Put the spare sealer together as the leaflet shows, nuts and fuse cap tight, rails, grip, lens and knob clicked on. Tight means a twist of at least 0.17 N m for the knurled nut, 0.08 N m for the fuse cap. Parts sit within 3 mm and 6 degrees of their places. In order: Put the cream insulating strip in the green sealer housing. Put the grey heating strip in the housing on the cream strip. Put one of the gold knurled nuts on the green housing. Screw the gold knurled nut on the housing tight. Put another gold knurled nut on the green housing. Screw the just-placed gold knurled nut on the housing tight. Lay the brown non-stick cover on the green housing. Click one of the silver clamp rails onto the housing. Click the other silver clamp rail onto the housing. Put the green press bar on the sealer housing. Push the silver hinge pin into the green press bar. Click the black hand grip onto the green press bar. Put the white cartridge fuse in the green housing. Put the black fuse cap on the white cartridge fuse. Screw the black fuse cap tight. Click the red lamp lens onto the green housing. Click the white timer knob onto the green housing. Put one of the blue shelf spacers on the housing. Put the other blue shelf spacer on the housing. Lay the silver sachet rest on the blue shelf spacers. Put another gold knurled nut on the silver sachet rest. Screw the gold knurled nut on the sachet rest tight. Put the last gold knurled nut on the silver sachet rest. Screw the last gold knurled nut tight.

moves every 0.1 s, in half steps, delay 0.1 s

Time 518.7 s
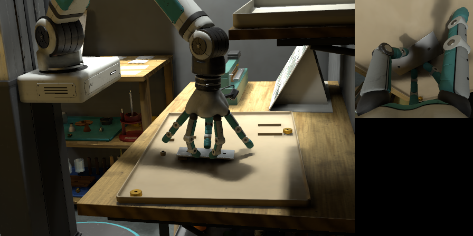C517 R509597528493600502484500401048t500468646i600467640m518527645r482526645l397467638e454472580

R503460501l504501503
R501464502i502499499l505502503
R500478500i503499498
Rl502500501
Rl503501502
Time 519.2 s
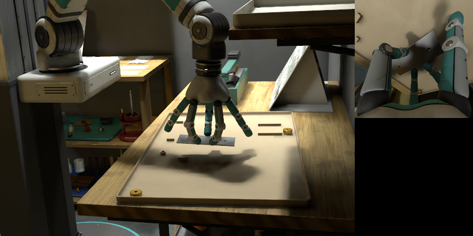C517 R510590528493600502484500401048t500468646i599468641m518526645r483526645l403469642e452469582

R498498501l504501502
R498492501i499500500l503501502
R498470505
R499446515500498500500i498501501l502501501
R504436548499490498500i496502502l501500500
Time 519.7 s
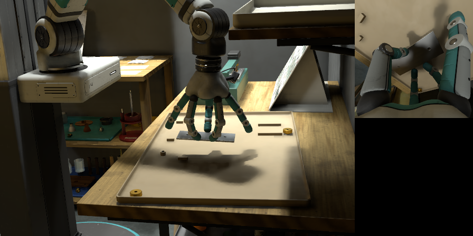C517 R510584529493600501484500401048t500468646i598468641m517527645r483526645l406469643e450466585

R507440585499480496500i495502503
R507458613500474496500i495502503l501500500
R510478625500472496500i495501502l502501501
R511486629500472496500
R509486629500472496500l503501501
